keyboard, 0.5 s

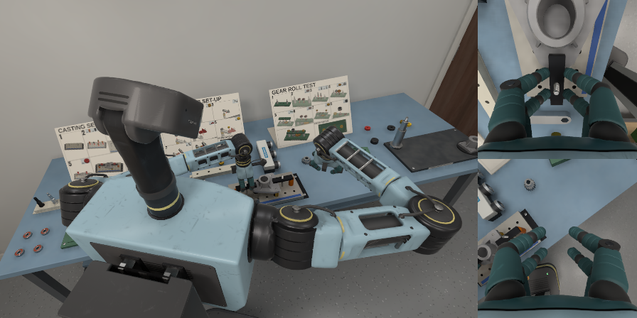R 260 672 678, 20 87 44, 91 0 -42, 32, tips 19 -24 131, 19 24 131, -19 24 131, -19 -24 131. L -40 813 728, 1 100 1, 19 1 -98, 18, tips 18 16 131, 19 -18 131, -19 -18 131, -19 16 131. Base. Camera 1740, -6 67 74, 100 9 0

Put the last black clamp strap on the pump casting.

L> r8 z16 thumb 0 12 1 index 0 -12 2 middle 0 -12 2 ring 0 14 2
